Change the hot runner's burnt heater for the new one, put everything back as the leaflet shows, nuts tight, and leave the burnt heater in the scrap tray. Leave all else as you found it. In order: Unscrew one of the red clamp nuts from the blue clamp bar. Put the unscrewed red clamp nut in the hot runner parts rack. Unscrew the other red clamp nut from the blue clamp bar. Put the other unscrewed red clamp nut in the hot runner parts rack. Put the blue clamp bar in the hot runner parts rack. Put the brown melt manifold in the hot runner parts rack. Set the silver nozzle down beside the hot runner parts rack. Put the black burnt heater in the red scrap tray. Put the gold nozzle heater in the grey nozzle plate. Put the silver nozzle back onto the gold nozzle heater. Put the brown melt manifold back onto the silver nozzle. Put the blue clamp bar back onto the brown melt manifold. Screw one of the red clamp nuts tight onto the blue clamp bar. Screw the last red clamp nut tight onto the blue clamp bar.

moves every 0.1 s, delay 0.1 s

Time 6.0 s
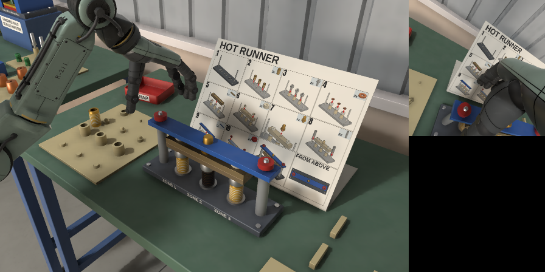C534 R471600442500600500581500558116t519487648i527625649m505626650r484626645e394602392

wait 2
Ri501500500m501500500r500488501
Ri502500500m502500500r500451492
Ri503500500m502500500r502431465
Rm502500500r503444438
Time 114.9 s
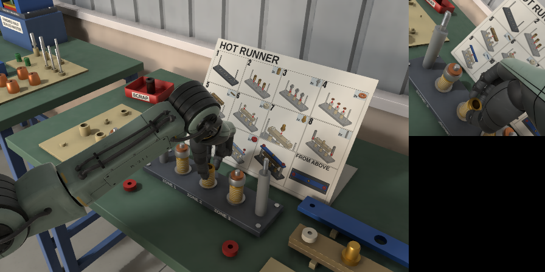C534 R499632420501600502533498594022t520535648i531576650m507575650r487551567e421595346

R500500501t500500499m500501500
R499495500t500498500i500503500m500503500
R499489500t500494500i500507500m500508500r500499504
R498482500t500490501i500510500m501511500r500498507
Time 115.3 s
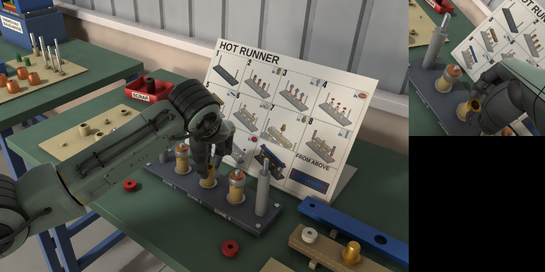C534 R499631420501600502533498594026t520533648i531579650m507578650r487551567e421595346

R495475499t500489501i499511500m501511500r500497508
R484470498t500489500i499511500m501510500r500499507
R472468497499500501500t500490500i500510500m500510500r500500505
R461469498i500506500
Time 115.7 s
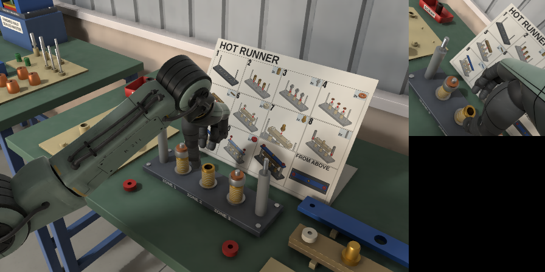C534 R494619419501600502533498594054t520520648i531593650m508593650r487548577e421595346

R454472501m500503500
R451480508r500500501
R452487516
R455493521
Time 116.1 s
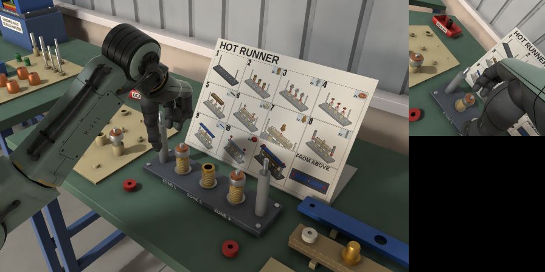C534 R474608422501600501534498594063t520515648i531597650m508597650r487549579e414596342

R457497524
R458501527500499501500
R458505529
R463511532
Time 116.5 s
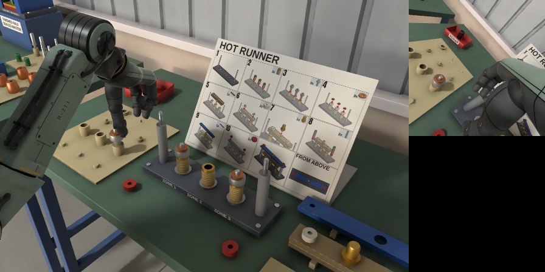C534 R455608433501600500533500594064t520515648i531597650m508597650r487549580e412595339

R470518535
R478523534
R486526530
R492525523501500501500
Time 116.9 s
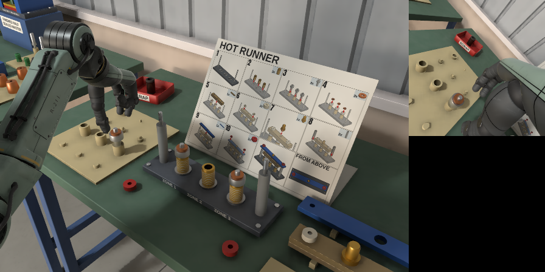C534 R442616448501600500533500594064t520515648i531597650m508597650r487549580e414596343

R495521516
R497516509
R499512504
R500507501
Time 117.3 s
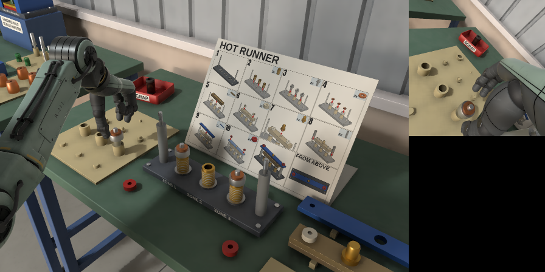C534 R440624454500600500533500594064t520515648i531597650m508597650r487549580e414595345

hold
R501501499
hold
Rt500501500
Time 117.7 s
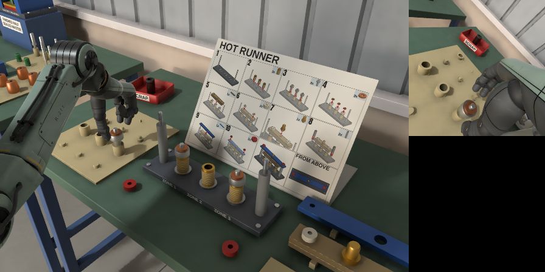C534 R440626454500600501533500594064t520515648i531597650m508597650r487549580e414595345

R500503500t500504500i500496500m500496500
R499508499t500508500i500493500m500493500
R499512499t500510500i500490500m500490500
R499512499t500511500i500490500m500490500
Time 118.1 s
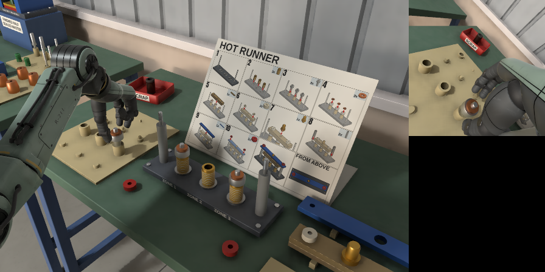C534 R440628454500600500533500594053t520521649i531592650m508592650r487549580e414595344

R499508500500500500500t500510500i500489500m500490500
Rt500509500i500490500m500490500
Rt500502500i500495500m500495500
R500500500500501500500t500499500i500499500m500500499
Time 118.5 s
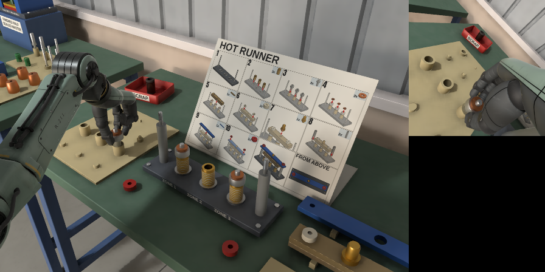C534 R440631454500600500533500594030t520531649i531580650m508580650r487549580e414596343

Rt501519494i499491497m500492496r500500498
R499500499500499500500t504537486i497482494m499484493r500500496
R499497499t506546479i497476491m499478490
R500493499t506544480r500500496
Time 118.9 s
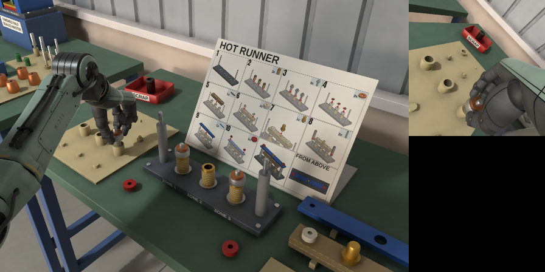C534 R440631454500600500533500594027t520534648i531580650m508579649r487549577e414596343

R501485500t506544480i496474491m499477490r500500497
R501477500r500500497
R502472497t505542482i496476492m499478491r500501497
R503472492t505539483i497477492m500480492r500501497
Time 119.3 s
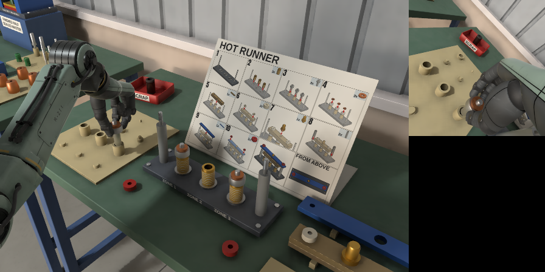C534 R440624453500600501533499594026t520534648i531579650m507578649r487549573e414595344

R506475483t504536486i497479493m501482493r500501497
R509478472t504532488i496482494m501484494r500501497
R516482466t503529490i497484495m500485494
R525486464t503527491i497485495m500486494r500501498
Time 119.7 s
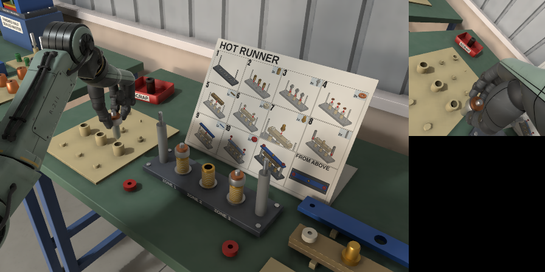C534 R443613444500600501533499594026t520534648i532579650m508579650r487550569e413596342

R532491466t503525492i497486496m500487495
R537496469
R541498472
R543500475t503527491i497485495
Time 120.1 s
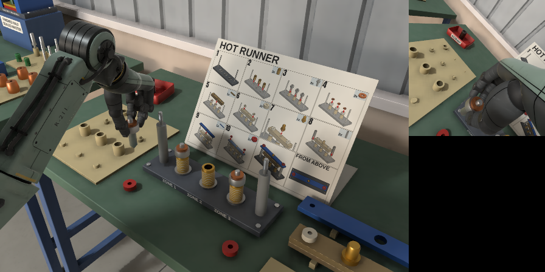C534 R458610429500600501533499595027t520533648i531579650m508579650r487551567e410595337

R546500478t503530490i497483495m500485494
R549499481t503532489i497482494
R549498487t503533488m499484493
R547498494t504532488
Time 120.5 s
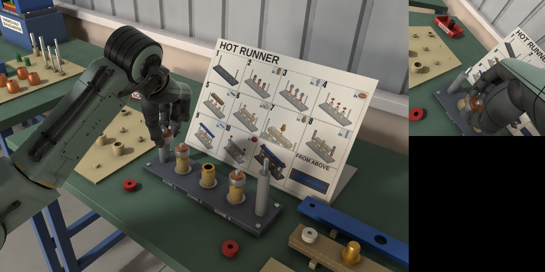C534 R478610420499600501533499595026t520533648i532579650m508579649r487551567e414596342

R542499499
R535501501
R527504502
R517507503
